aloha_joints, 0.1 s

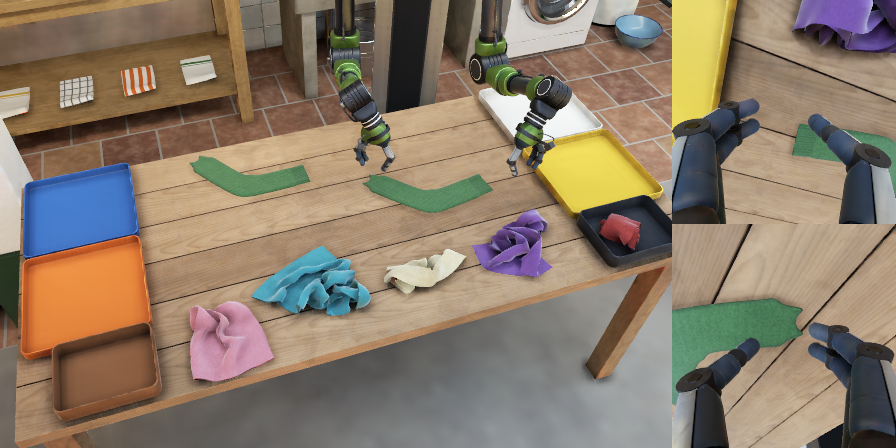R joints -8 1 111 32 -87 130, 486 -105 95, 0 0 -100, -44 -90 0, 49, tips 0 -34 145, 12 33 147, -12 33 147. L joints 23 6 110 38 -98 112, 514 337 127, 9 7 -99, 58 -81 -1, 50, tips 0 34 146, 12 -33 146, -12 -33 147. Torso joints 657. Base. Camera 1912 -125 1393, -67 -5 -74, -6 100 0
[0.400, 0.110, 1.926, 0.655, -1.709, 1.950, 0.39, 0.000, 0.034, 0.146, 0.012, -0.033, 0.146, -0.012, -0.033, 0.147, -0.139, 0.022, 1.936, 0.558, -1.527, 2.270, 0.39, 0.000, -0.034, 0.145, 0.012, 0.033, 0.147, -0.012, 0.033, 0.147, 0.657, 0.000, 0.000, 0.000]

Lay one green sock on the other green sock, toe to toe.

[0.299, 0.034, 1.953, 0.653, -1.670, 2.006, 0.39, 0.000, 0.033, 0.145, 0.012, -0.033, 0.146, -0.012, -0.033, 0.147, -0.191, 0.016, 1.907, 0.541, -1.472, 2.292, 0.40, 0.000, -0.034, 0.145, 0.012, 0.033, 0.147, -0.012, 0.033, 0.147, 0.657, 0.000, 0.000, 0.000]
